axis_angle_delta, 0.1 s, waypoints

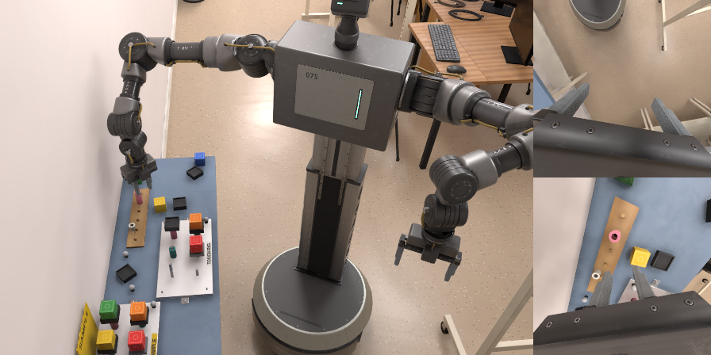R 307 -583 127, -1 -1 -100, -89 46 0, 36. L 465 351 371, 0 0 -100, 0 100 0, 110. Base. Camera 1271 253 1359, -67 -26 -70, -38 93 2

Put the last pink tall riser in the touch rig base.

right position: -1.7 -3.5 -0.8; rotation: 0.00 -0.01 -1.00 13.2
left position: 0.0 0.0 0.0
base: 0.0 0.0 0.1
